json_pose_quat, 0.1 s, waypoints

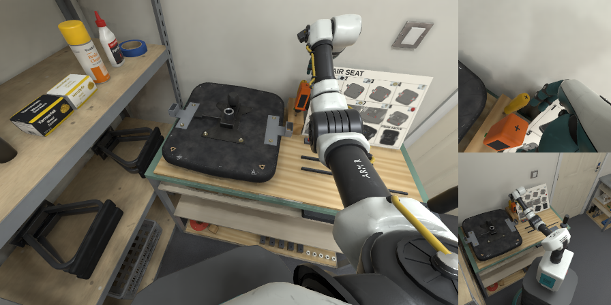R 619 -571 278, 0 0 -100, 85 -53 0, 66, tips 15 7 124, 24 87 126, 6 88 125, -10 40 66, -22 39 60. Base. Head -20 50. Camera 74 -32 677, 59 -22 -78, -34 -94 0
{"arm": {"position": [0.619, -0.571, 0.278], "rotation": [0.002, 0.874, 0.487, 0.000], "gripper": 0.066, "thumb": [0.015, 0.007, 0.124], "index": [0.024, 0.087, 0.126], "middle": [0.006, 0.088, 0.125], "ring": [-0.010, 0.040, 0.066], "little": [-0.022, 0.039, 0.060]}, "base": [0.000, 0.000, 0.000], "head": [-0.348, 0.873]}

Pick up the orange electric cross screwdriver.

{"arm": {"position": [0.619, -0.571, 0.238], "rotation": [0.000, 0.876, 0.481, -0.003], "gripper": 0.067, "thumb": [0.015, 0.006, 0.124], "index": [0.024, 0.088, 0.126]}, "base": [0.000, -0.001, -0.001], "head": [-0.340, 0.874]}
